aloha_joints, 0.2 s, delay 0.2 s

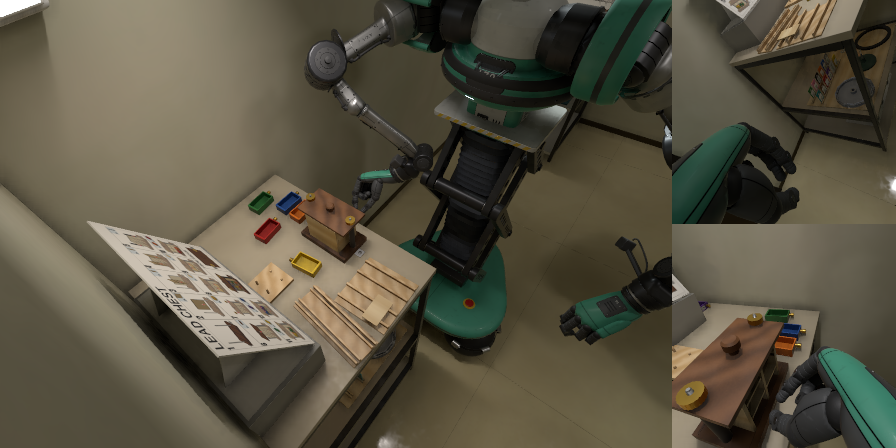R joints 84 23 -136 120 -143 105 37, 356 -171 887, 65 1 -76, 3 -100 1, 2, tips 15 34 124, 16 59 125, 7 44 74, -10 40 67, -21 39 59. L joints -33 38 26 106 75 -61 -56, 306 409 845, 0 0 -100, -80 60 0, 13, tips 15 -33 124, 24 -61 125, 7 -61 125, -10 -40 66, -21 -39 60. Torso joints 365. Base. Camera 862 297 1672, -41 -48 -78, -67 74 -9
[-0.573, 0.660, 0.456, 1.855, 1.308, -1.063, -0.975, 0.14, 0.015, -0.033, 0.124, 0.024, -0.061, 0.125, 0.007, -0.061, 0.125, -0.010, -0.040, 0.066, -0.021, -0.039, 0.060, 1.465, 0.404, -2.366, 2.096, -2.489, 1.828, 0.653, 0.02, 0.015, 0.034, 0.124, 0.016, 0.059, 0.125, 0.007, 0.044, 0.074, -0.010, 0.040, 0.067, -0.021, 0.039, 0.059, 0.365, 0.000, 0.000, 0.000]

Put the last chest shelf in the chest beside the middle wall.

[-0.573, 0.660, 0.456, 1.854, 1.308, -1.063, -0.976, 0.14, 0.015, -0.033, 0.124, 0.024, -0.061, 0.125, 0.007, -0.061, 0.125, -0.010, -0.040, 0.066, -0.021, -0.039, 0.060, 1.460, 0.392, -2.350, 2.087, -2.471, 1.828, 0.643, 0.05, 0.015, 0.031, 0.124, 0.015, 0.062, 0.125, 0.007, 0.044, 0.074, -0.011, 0.040, 0.066, -0.021, 0.039, 0.059, 0.365, 0.000, 0.000, 0.000]
